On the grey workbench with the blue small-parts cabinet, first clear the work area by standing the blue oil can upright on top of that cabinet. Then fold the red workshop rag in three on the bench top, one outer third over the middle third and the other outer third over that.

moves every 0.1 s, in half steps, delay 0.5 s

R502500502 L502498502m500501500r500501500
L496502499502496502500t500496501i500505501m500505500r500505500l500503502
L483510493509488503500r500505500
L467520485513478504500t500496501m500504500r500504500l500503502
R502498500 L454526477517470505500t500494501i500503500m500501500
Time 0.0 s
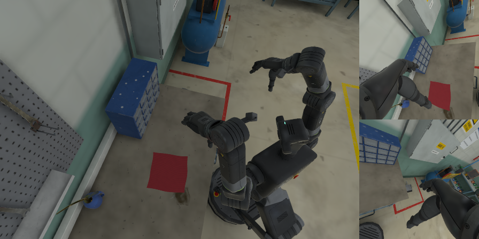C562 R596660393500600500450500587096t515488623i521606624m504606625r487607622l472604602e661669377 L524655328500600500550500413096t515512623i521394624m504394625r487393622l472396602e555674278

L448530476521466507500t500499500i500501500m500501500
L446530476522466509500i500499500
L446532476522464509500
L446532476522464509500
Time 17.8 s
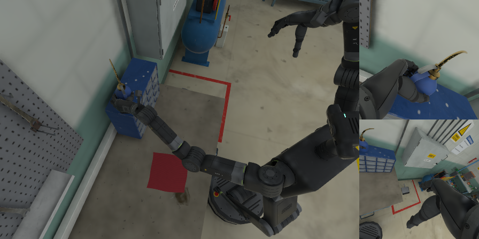C562 R595612394500600499450500587096t515488623i521606624m504606625r487607622l472604602e660622369 L435703401481542589598500521068t515497625i521414626m504414625r487417622l473416609e526720321

Lr500503500
hold
Lt503461495i500523497
Lt501481500i500511499m500505499r500502500
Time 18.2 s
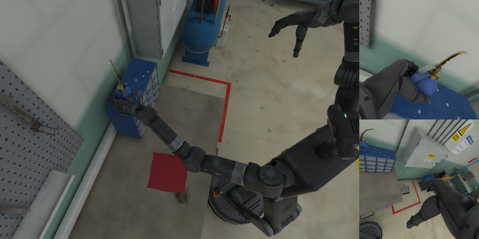C562 R595612394500600500450500587096t515488623i521606624m504606625r487607622l472604602e660622369 L435703401481542589598500521068t515497625i521414626m504414625r487418622l473416609e526720322

Lt500501500i499500500m499500500r500501500
Li500499500m500499500r500499500l500499500
Lt500501500i500498500m500498500r500498500l500498500
Lt501501500i500498500m501498500r500497500l501499500
Lt501502500i500497500m500497500r500496500l500498500
Lt501507499i500490500m500490500r500490500l500490497
Lt500507499m500490500r500487500l499487496
Lr500489500
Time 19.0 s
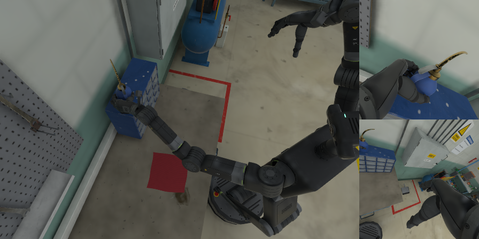C562 R595612394500600500450500587096t515488623i521606624m504606625r487607622l472604602e660622369 L435703401481542589598500521074t514501625i521411625m504412625r487415622l473414609e526720322

Lt500501500i500498500
Lt500498500
hold
L507496483
L512496458
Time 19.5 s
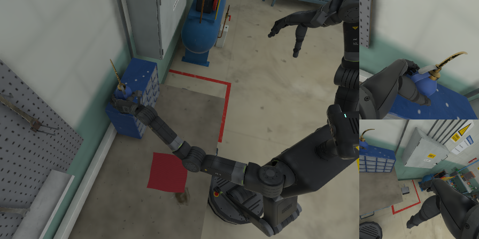C562 R595612394500600500450500587096t515488623i521606624m504606625r487607622l472604602e660622369 L435703401481542589598500521091t515508624i521402625m504402625r487402622l472402606e526720322

L517494425
L521492402
L532494390496502501500
L544498390490502500500
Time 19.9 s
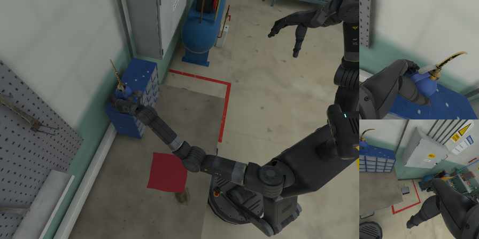C562 R595612394500600499450500587096t515488623i521606624m504606625r487607622l472604602e660622369 L436703400481542589598500521090t515506624i521401626m504401625r487400622l472401605e526720321

L560508404482504499500
L574518418471504496500e502522411
L588528438463506496500
L590530456459506494500
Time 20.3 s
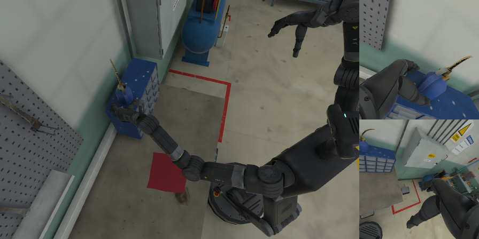C562 R595612393500600499450500587096t515488623i521606624m504606625r487607622l472604602e660622369 L439702383481542588598500521090t515506624i521401626m504401625r487400622l472401605e525729308

L592536466457508495500
L590542470456508493500
L591550472456506493500
L595558471456506493500
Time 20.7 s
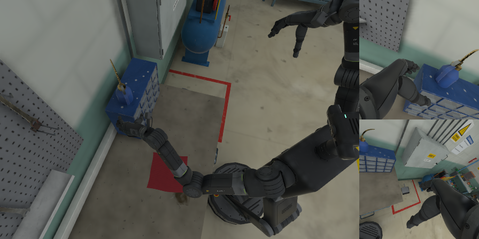C562 R595611393500600499450500587096t515488623i521606624m504606625r487607622l472604602e660622369 L452706367483557581598502520090t515506624i521401626m504401625r487400622l472401605e526734292

L595566471457506495500
L593572472459506494500
L591576472461506494500
L589578472463506494500e510504462
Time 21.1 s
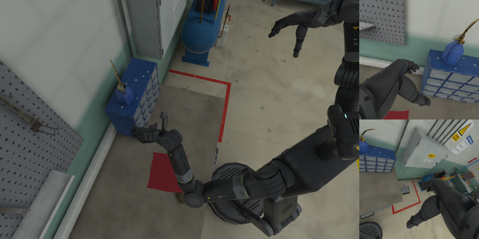C562 R596612393500600500450500587096t515488623i521606624m504606625r487607622l472604602e660622369 L469715360488577563599502515090t515506624i521401626m504401625r487400622l472401605e526734284

L585582473463506496500e500482449
L583584475465504495500e490458445
L583590475467504495500e485448452
L581588475469504495500e483448468
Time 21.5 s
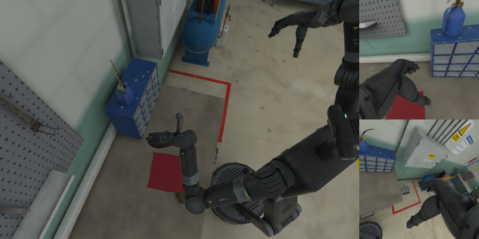C562 R596612393500600500450500587096t515488623i521606624m504606625r487607622l472604602e660622369 L487729353493591541599503511090t515506624i521401626m504401625r487400622l472401605e528736278

L575584476469504495500e484460486
L568572480473504496500e494490503
L549550486481502497500e501510508
L525526494490502498500
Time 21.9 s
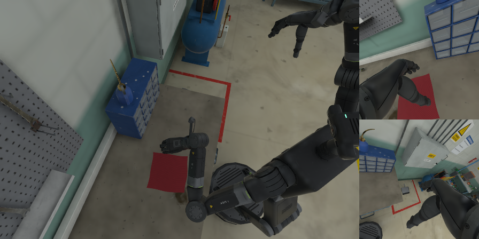C562 R596611393500600500450500587096t515488623i521606624m504606625r487607622l472604602e660622369 L503746347496598519600502508090t515506624i521401626m504401625r487400622l472401605e528730268

hold
hold
hold
L502498502
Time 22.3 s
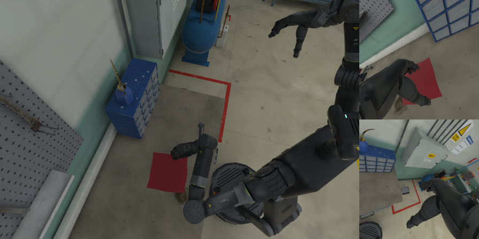C562 R596611393500600500450500587096t515488623i521606624m504606625r487607622l472604602e660622369 L516760343499600502600501506090t515506624i521401626m504401625r487400622l472401605e526727268

hold
L503500504
L501500504
hold
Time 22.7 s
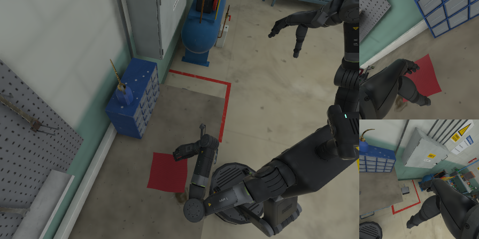C562 R596611393500600500450500587096t515488623i521606624m504606625r487607622l472604602e659622369 L517761342500600500600500505090t515506624i521401626m504401625r487400622l472401605e526728268

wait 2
L498518502t500496500i500502500m500503500r500502500l500501501
L496536503t500491500i500508500m500509500r500508500l500506503
L494552503t500487500i500511500m500512500r500511500l500510504
L494550503500502500500t500488500i500511500m500512500r500511500l500511503
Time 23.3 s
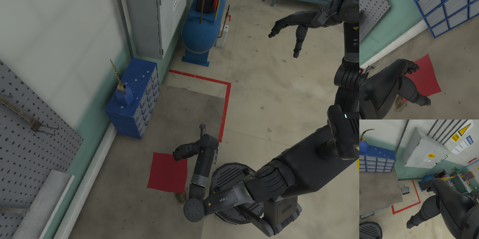C562 R596611393500600500450500587096t515488623i521606624m504606625r487607622l472604602e659622369 L517761343500600500600500505090t515506624i521401626m504401625r487400622l472401605e526728268

L494552503t500488500i500511500m500512500r500511500l500510501
L494550503t500488500i500511500m500512500r500511500l500511500
L494550503t500489500i500511500m500511500r500512500l500510500
L494546503t500497500i500505500m500505500r500505500l500505500
L498542502t500498500i500505500m500503500r500505500l500503500
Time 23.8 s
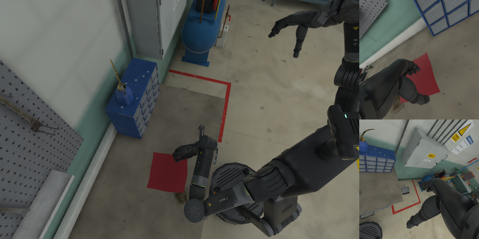C562 R596611393500600500450500587096t515488623i521606624m504606625r487607622l472604602e659622369 L515769343500600500600500505069t515495624i521410626m504411625r487410622l472409609e528730267

L500536502t500502500i500502500m499500500
L500532502t500492499i500506499m500502500
L500528502500502500500t500498500i500501500m500501500
L502516502t500494499i500503499m500502499
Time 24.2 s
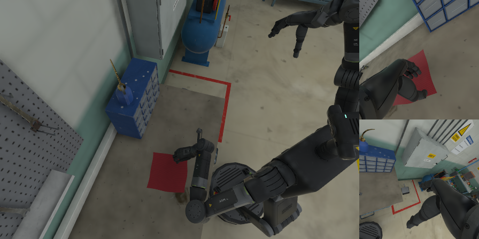C562 R596611393500600500450500587096t515488623i521606624m504606625r487607622l472604602e659622369 L514779343500600500600500504041t515481624i521424626m504426625r487424622l472423609e530733266

Lt500501500i500499500m500500501
Lm500499500
Li500498501
Li500499500
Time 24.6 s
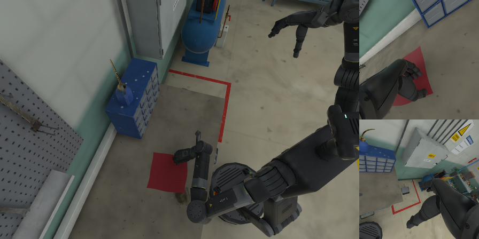C562 R596611393500600500450500587096t515488623i521606624m504606625r487607622l472604602e659622369 L514786343500600500600500504035t515478624i521429625m504427625r487427622l472425609e531736266

hold
L500502502
Li500499500
L502504502
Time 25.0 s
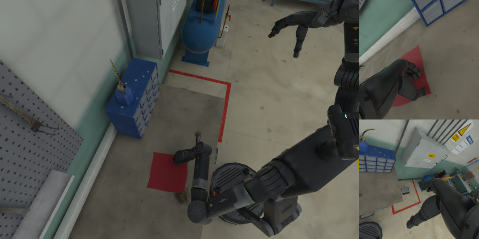C562 R596611393500600500450500587096t515488623i521606624m504606625r487607622l472604602e659622369 L514788343500600500600500503035t515478624i521428625m504427625r487427622l472425609e532736266

Lm500500501
L502504500i501498501
Lt500501501
hold
hold
L502506502
Li500498500
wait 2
L502506500t500495500i500505500m500505500r500505500l500505500
L500506500t500494500r500506500
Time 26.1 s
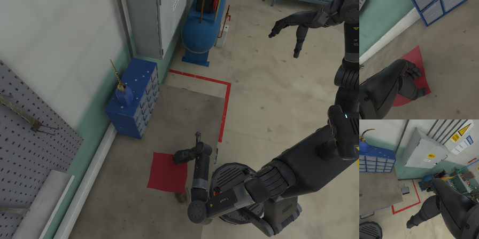C562 R596611393500600500450500587096t515488623i521606624m504606625r487607622l472604602e659622369 L514788344500600500600500503036t515478625i521428625m504428625r487427622l472425609e532736266

L498504500i500505500m500505500r500506500l500505500
L496504501t501494500i500505500m500505500r500506500l500505500
L494504501t501495500i500505500m500505500r500506500l500505500
L494504501t501495500i500505500m500505500r500506500l500505500
L494504501t500495500i500505500m500505500r500506500l501506500
L496504501t500494500i500505500m500505500r500506500l501506500
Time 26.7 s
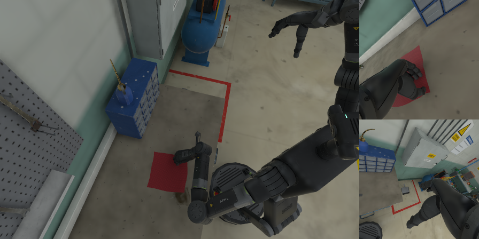C562 R596611393500600500450500587096t515488623i521606624m504606625r487607622l472604602e659622369 L513788343500600500600500503027t514474625i521432625m504432625r487433622l472430609e531736266

L496504501t500494500i500505500m500505500r500506500l500505500
L494504499t500494500i500505500m500505500r500506499l500505500
L494504499t500493500i500505500m500505500r500506499l500505500
L494504499t500493499i500506500m500505500r500506500l500505500
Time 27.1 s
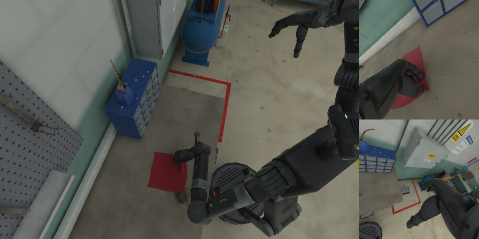C562 R596611393500600500450500587096t515488623i521606624m504606625r487607622l472604602e659622368 L512788343500600500600500503015t515469625i521438625m504439625r487440622l472436609e531735265

L496504501t501492499i500506500m500505500r500505500l500506500
L496506501t501493499i500506499m500505500l500506500
Lt501497499i500506498m500506499
L500504500t501489497i499506498m500503499
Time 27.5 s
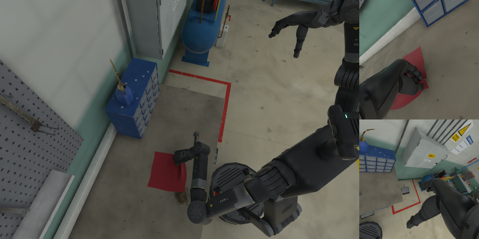C562 R596611393500600500450500587096t515488623i521606624m504606625r487607622l472604602e659622369 L511787343500600500600500503003t514463625i521445626m504445625r487448621l472443609e531735265

Lt502481493i498510496m500504497
Lt503474490i498513495m501505497
L502504500
hold
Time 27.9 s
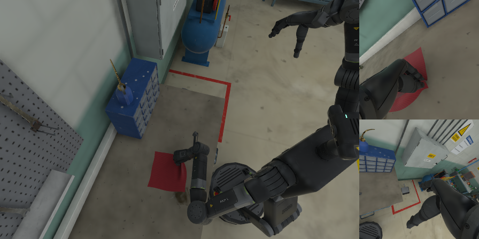C562 R596611393500600500450500587096t515488623i521606624m504606625r487607622l472604602e659622368 L510787343500600500600500503000t514462626i522449626m504450626r487453621l472450609e531735265

hold
L506500525500496500500
L508496551500492500500
L511496583500486500500
L513496599500480500500
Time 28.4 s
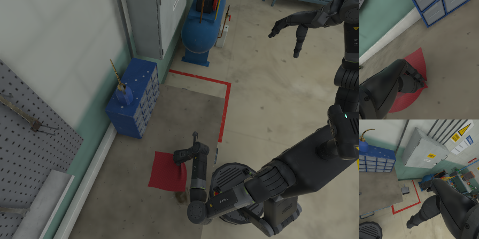C562 R596611393500600500450500587096t515488623i521606624m504606625r487607622l472604602e659622368 L510787343500600500600500503000t514461625i522449626m505449626r487453621l472451609e531735265

L516498607500476500500
L516498605500474500500
L516498603500476500500
L518498604500480502500e529506621
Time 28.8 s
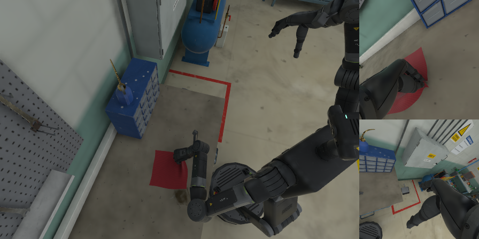C562 R596611393500600500450500587096t515488623i521606624m504606625r487607622l472604602e659622369 L511787349500600501600500507000t514461625i522449626m505449626r487453621l472451609e532741274

L520498602500486502500
L524496604500492502500
L530498601500494500500
L534498600
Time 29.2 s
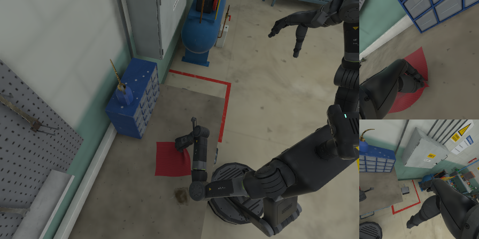C562 R596612394500600500450500587096t515488623i521606624m504606625r487607622l472604602e659622369 L513787369501600500597499523000t514460625i522449626m505449626r487453621l472451609e538750299

L539498597
L547496594
L560498586502506502500
L570498576502516502500
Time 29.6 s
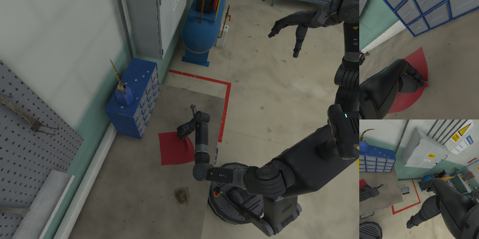C562 R595612394500600500450500587096t515488623i521606624m504606625r487607622l472604602e660622369 L516787389500600500595500531000t514460625i522449626m505449626r487453621l472451609e544748321

L581498556500526500500e533494533
L591496539500532500500e524506514
L597498515500534500500e517518495
L599500501500534500500
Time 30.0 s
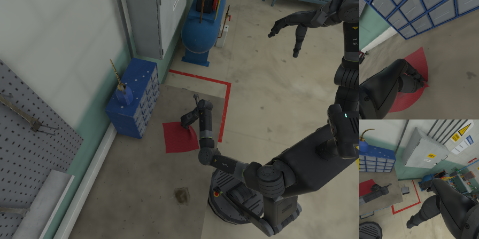C562 R595612394500600500450500587096t515488623i521606624m504606625r487607622l472604602e659622369 L524787408500600500595500532000t514460625i522449626m505449626r487453621l472451609e553744339

L588500493502530500500
L571500491500526500500
L542500494
L518500497500506500500
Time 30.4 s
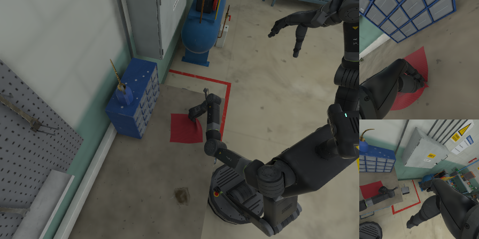C562 R596612394500600499450500587096t515488623i521606624m504606625r487607622l472604602e659622368 L539787418500600500599500515000t514460625i522449626m505449626r487453621l472451609e559744343

hold
hold
hold
L499492494508500497500
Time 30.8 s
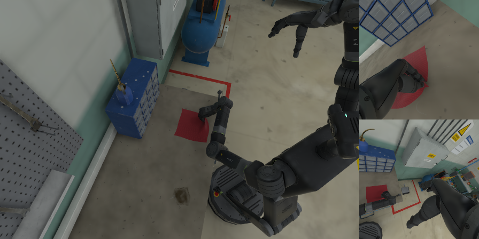C562 R596612394500600500450500587096t515488623i521606624m504606625r487607622l472604602e659622369 L555787418500600500600500496000t514460625i522449626m505449626r487453621l472451609e561748340

L498484488515500494500
L495478483523500492500
L495472479527500492500
L495472479529500491500
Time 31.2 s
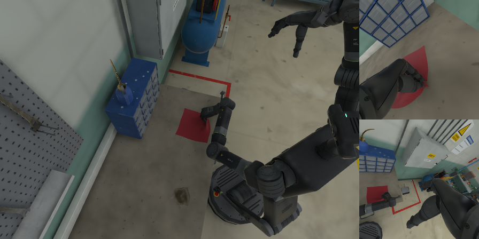C562 R596612394500600500450500587096t515488623i521606624m504606625r487607622l472604602e659622369 L556787418500600501600500495000t514460625i522449626m505449626r487453621l472451609e561749340

L495472481529500491500
L496478484527500492500
L498480486527500492500
L498484488527500492500e483514452
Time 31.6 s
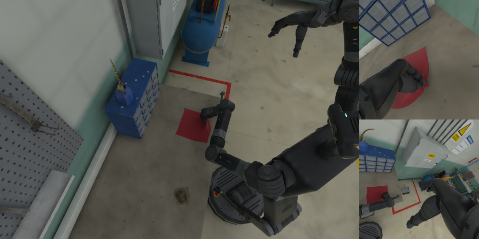C562 R596612394500600499450500587096t515488623i521606624m504606625r487607622l472604602e659622369 L555785416504599511600497495000t514460625i522449626m505449626r487453621l472451609e557752333

L500484490529500491500e485512452
L500486490529500491500
L503486491529500491500
L503488491527500492500
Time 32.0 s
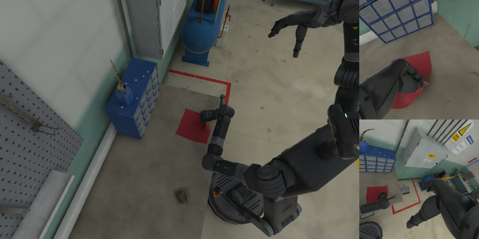C562 R596612393500600499450500587096t515488623i521606624m504606625r487607622l472604602e659622369 L554780413509595530600492494000t514460625i522449626m505449626r487453621l472451609e554755323

L503488493527500490500
L503490491527498490500
L505490493529498491500
L505492493529500491500
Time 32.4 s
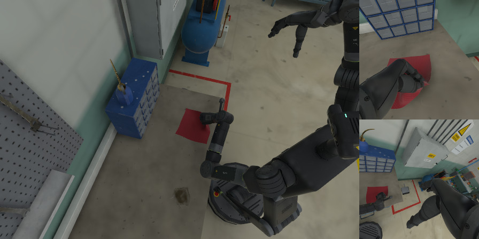C562 R595612393500600500450500587096t515488623i521606624m504606625r487607622l472604602e659622369 L554777412514587547599488492000t514460625i522450626m505449626r487453621l472451609e552758314

L505492493529500491500
L503494493529500491500
L503496493527500492500
L503496493527500492500e505506455
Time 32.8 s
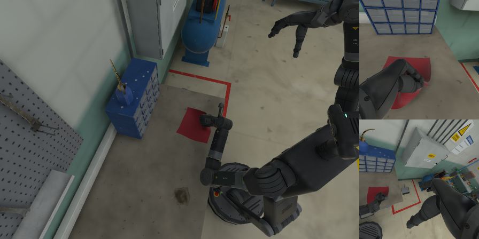C562 R595612393500600500450500587096t515488623i521606624m504606625r487607622l472604602e659622369 L554775411519576562598484490000t514460625i522450626m505449626r487453621l472451609e552761305

L503498491529500491500
L498502490529500491500
L498504490527500492500
L496504488527500492500
